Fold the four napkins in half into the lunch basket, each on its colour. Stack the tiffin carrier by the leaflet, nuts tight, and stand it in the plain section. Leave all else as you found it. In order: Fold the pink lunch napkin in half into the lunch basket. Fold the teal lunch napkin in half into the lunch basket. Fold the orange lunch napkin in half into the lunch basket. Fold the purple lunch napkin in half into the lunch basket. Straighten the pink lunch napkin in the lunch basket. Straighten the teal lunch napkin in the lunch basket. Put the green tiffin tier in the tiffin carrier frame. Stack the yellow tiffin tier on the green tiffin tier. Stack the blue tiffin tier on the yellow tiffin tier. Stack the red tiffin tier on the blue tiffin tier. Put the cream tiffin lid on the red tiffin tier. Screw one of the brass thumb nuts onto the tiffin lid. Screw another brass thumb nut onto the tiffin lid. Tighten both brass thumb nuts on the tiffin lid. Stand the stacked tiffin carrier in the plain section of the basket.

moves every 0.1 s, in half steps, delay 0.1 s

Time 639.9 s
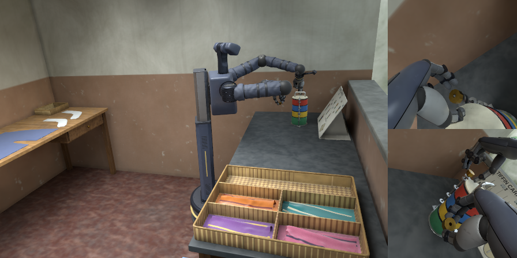C520 R646667812522597511588475541017t516531624i524563625m507562625r490543556l478542551e627616716 L690655829499600500472500404041t515481624i524426625m506425625r490460566l478461560e623594857

Lt500496500i500505500m500505500
Rt500516495 Li500505500m500505500
Lt500496500i500505500m500505500
Lt500496500i500505500m500506500
Lt500496500i500505500m500506500
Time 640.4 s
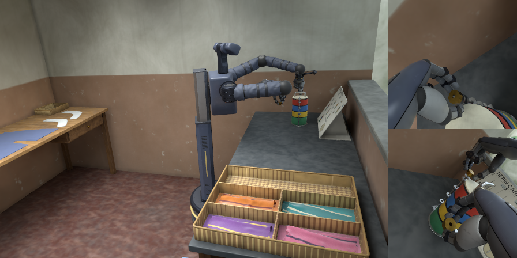C520 R646667812522597511588475541017t515531624i524563625m507563625r490543556l478542551e627616716 L691655829499600500472500404026t515475624i524434625m506434626r490460566l478461560e623594857

Lt500496500i500505500m500506500
L500500500500512500500t500501500i500505500m500501499
Rt503515495m499494498 L501500498500534500500t500496499i500502499m500503498
L500500497500552500500t500489497i499503498m500505497r500499498l501499498
L498500499498560499500t501484495i499505497m499507497r500500497
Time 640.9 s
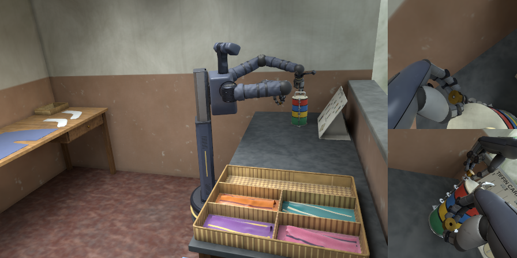C520 R646667812522597511588475541017t514531624i524563625m506563625r490543556l478542551e627616716 L691655829499600501461500408020t516473625i524439626m506438625r490460566l478461560e622593860

L500500500498562499500t500485496i499506498l501500497e478488556
L500500500499560502500m500508497r500500497l501500497e477490553
Rt503516495i498489496 L500500500499560502500r500500497e479498552
Rm501493498 L500500500498560499500i499506498r500500497l500500498e476506552
Rt503517495i498488496 L500500500498560499500t500489497i499505499m499506498r500500497l500500498e477510550
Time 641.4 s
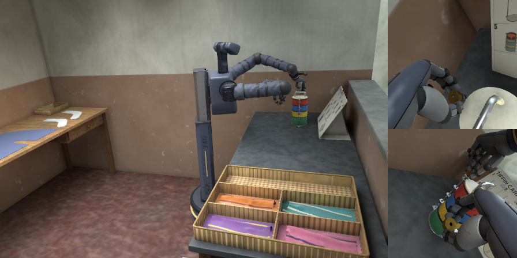C520 R646667812522597511588475541016t515531624i524563625m505563625r490543556l478542551e627615716 L691656829499600501418499443018t516471624i524439625m507438625r490460562l479461556e617591874

L500500500500560500500t500490497i499504499l500500498e477512548
Rt502518494m500493497 L500500500500560500500t500488497i499505499r500499497l500499498e479514544
L500500500497558500500t500487497m500507498l500499498e479520542
L502500501497558500500t500486496i499506498r500499498e482522537
L502500501500560500500l500499499e486522532
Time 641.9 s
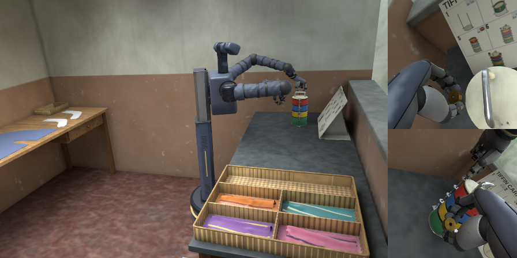C520 R646667812522597511588475541016t515531624i525562625m506562625r490543556l478542551e627616716 L691655829499600500400499495018t516472624i524439625m506438625r490459558l479460553e611594886

L500500500500560500500r500499499l500499499e490524527
L502500501499560502500e493528520
L502500501497560500500
L500500500498560499500t499486496r500499499
L502500501500560500500
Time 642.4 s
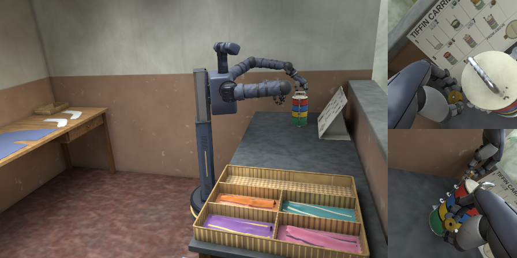C520 R646667812522597511588475541016t515531624i525562625m506562625r490543556l478542551e627616716 L691655829499600500413499549018t516472624i524440625m506439625r490458557l478459551e609602892

L502500501499560502500
L502500501499562502500
L502500501500562500500
L501500498500560500500e529516464
L501500498499560502500e530512457
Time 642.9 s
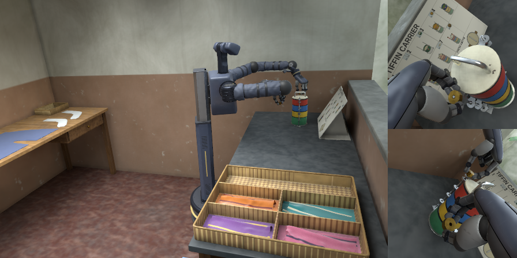C520 R646667812522597511588475541016t515531624i525562625m506562625r490543556l478542551e627615716 L690655829499600500452499588018t516472624i524440625m506439625r490458556l478459551e613611889

L501500498499560502500e534512448
L501500498500562500500
L500500497502562501500
L500500497500560503500
L500500497500550503500t497486496r499499500
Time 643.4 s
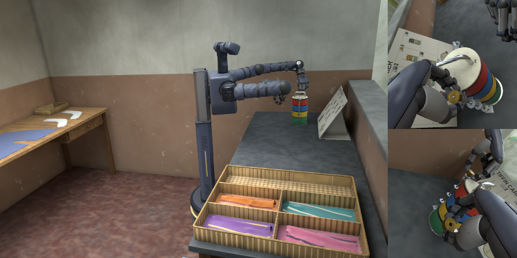C520 R646667812522597511588475541016t515531624i525562625m506562625r490543556l478542551e627615716 L690655829500600500506500600017t516472624i524440625m506439626r490458556l478459551e621614876

L498500496502528501500
hold
Rt503519494i497488496
hold
Lt499492498i499503499m500504498
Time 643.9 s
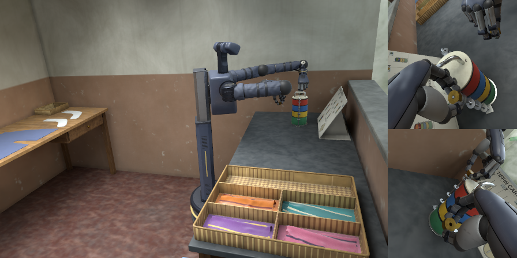C520 R646667812522597511588475541016t515531624i525562625m506562625r490543556l478542551e627615716 L690655829500600500528500596017t515472624i524440625m506439626r489457556l478459551e625614866

Lt500499500i500501500m500501500
Lt500501500i500498500m500499500
Lt500502500i500497500m500497500
L500500497t500503500i500495500m500496500
Lt500506499i500491500m500490500r500501502l500501501
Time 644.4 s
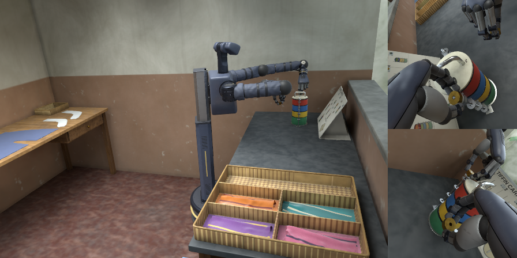C520 R646667812522597511588475541016t515531624i524563625m506562625r490543556l478542551e627615716 L690655829499600500529500596022t516475625i524439625m506438626r489457556l478459551e625614865

Lt499510500i500488501m500488500r500502503l500501503
Lr501503504
Lt500502500i500495500r500501506l501501505
Lm500499500r500500504
L502500501500486500500i500499500r500501503l500500503
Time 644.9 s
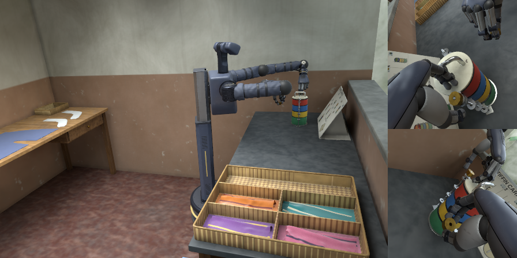C520 R646667812522597511588475541016t515531624i524563625m506562625r490543556l478542551e627615716 L690655829499600501529500596044t515484624i524426626m506425626r490460561l478460555e626614865

L502500501500458500500r500500502l500500502
L499500502500438500500r500500502l500500502e464494588
L498498503498430499500r500500502e457488587
L497498500498430499500e456486575
L500498497500430500500r500500501l501501501
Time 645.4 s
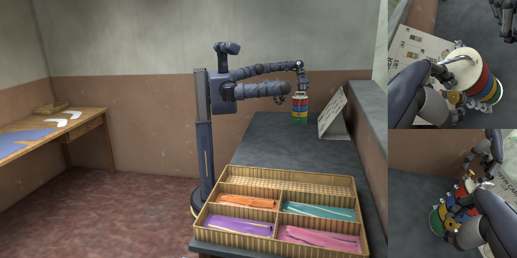C520 R646667812522597511588475541016t515531624i524563625m506562625r490543556l478542551e627616716 L691656829499600501490499599043t515482624i524425626m506425626r490460565l478460559e619613880

L502498497500430500500
L500500500501430498500
L499498502501430498500
L500498500498430499500e479456514
L501500498498428499500
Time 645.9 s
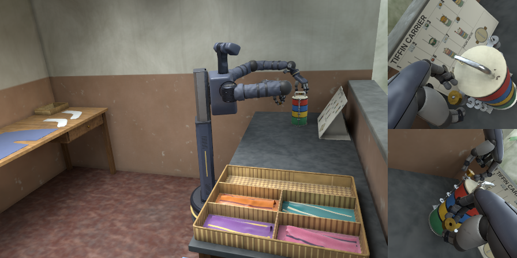C520 R646667812522597511588475541016t515531624i524563625m506562625r490543556l478542551e627616716 L691656829499600501431499573043t515482624i524425626m506425626r490460566l479461560e610607892

L500500500500428500500
L498500499500430500500
L500498500500430500500
L500498500500428500500e515466464
L500500500502428501500e519468454
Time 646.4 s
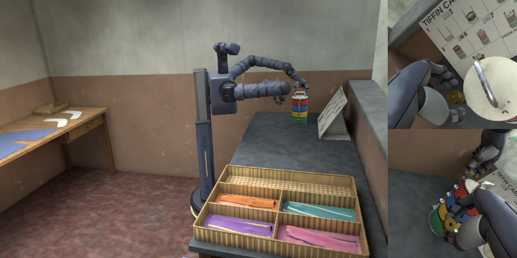C520 R646667812522597511588475541016t515531624i524563625m506562625r490543556l478542551e627616716 L691655829499600500401499516043t515482624i524425626m506425626r490460566l479461560e609596889

L498498499502430501500e523474450
L500498500503430500500e525480446
L500500500501430498500e528486443
L498502499500428500500e529492439
L498502499502428501500e528498436
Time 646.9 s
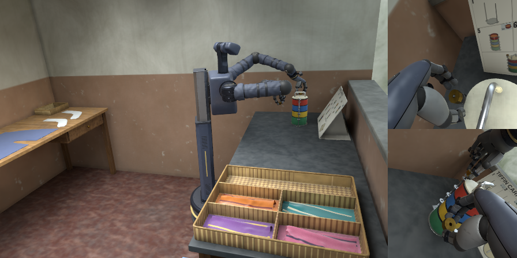C520 R646667812522597511588475541016t515531624i524563625m506562625r490543556l478542551e627615716 L691655829500600500412500453043t515482624i524425626m506425626r490460566l479461560e615590876

L498500499502430501500e527502435
L498498499500430500500e524508435
L498498499500430500500e523514437
L498500499502444501500e519516449
L498500499502472501500
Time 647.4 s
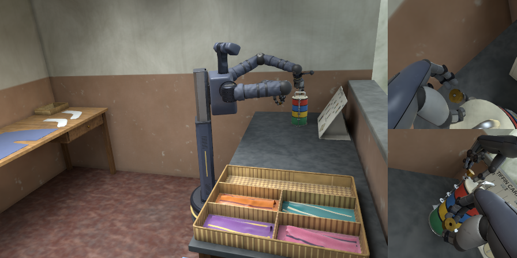C520 R646667812522597511588475541016t515531624i524563625m506562625r490543556l478542551e627616716 L690655829500600500460500408043t515482624i524425626m506425626r490460566l479461560e622591860

hold
hold
hold
hold
L503500500t500496501i500506500m500505500
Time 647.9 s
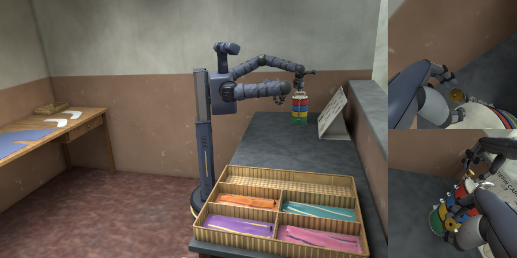C520 R646667812522597511588475541016t515531624i524563625m506562625r490543556l478542551e627615716 L690655829499600501472500404043t515482624i524425626m506425626r490460566l479461560e623592856

L506500502
Lt500495500i500506500m500506500
Lt500494500i500506500m500506500
Lt499494500i500506500m500506500
Li500506500m500506500
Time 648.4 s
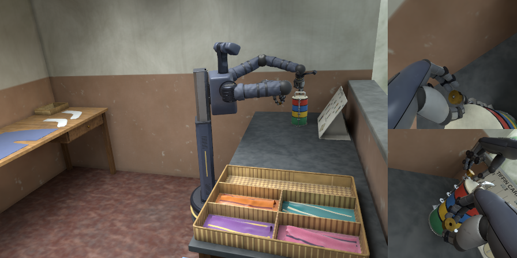C520 R646667812522597511588475541016t515531624i524563625m506562625r490543556l478542551e627615716 L691655830499600501471500404030t516477625i524432626m506431626r490460566l479461560e623593856

Lt500495500i500506500m500506500
L500500500t500494500i500506500m500506500
Lt500499499m500501499
Lt500493498i499503498m500503498r500500499l500500499
L498502499500504500500t501487496i499505497m500505497r500500497l500500498
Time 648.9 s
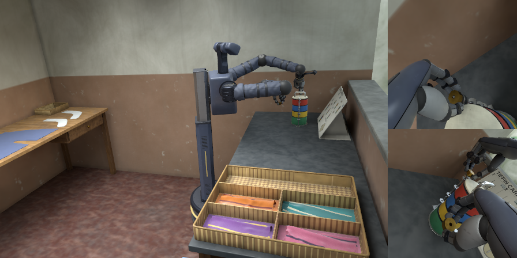C520 R646667812522597511588475541016t515531624i524563625m506562625r490543556l478542551e627615716 L691655830499600501471500404020t515473625i524439626m506438626r490460566l479461560e623592856

L498500499500524500500i499505498l501500497
L500498500497546500500t501489497r500500497
L500498500497558500500r500500497l501499497
L500498500500560500500r500500497e479486552
L501500498500560500500r500500497l500500498e477488550
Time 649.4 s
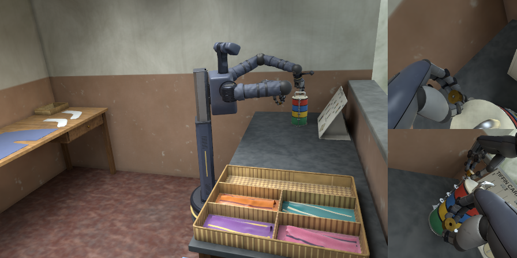C520 R646667812522597511588475541016t515531624i524563625m506562625r490543556l478542551e627616716 L691655829499600500445499416018t516471624i524439626m506438625r490460562l480461556e621591864

L501500498498560499500r500500497l500500498e477496553
L500498500498560499500e476502555
L500498500500560500500r500499497l500499498e476506552
L500498500500560500500e478510549
L500498500497560500500t500488497i499506498l500499498e477514548
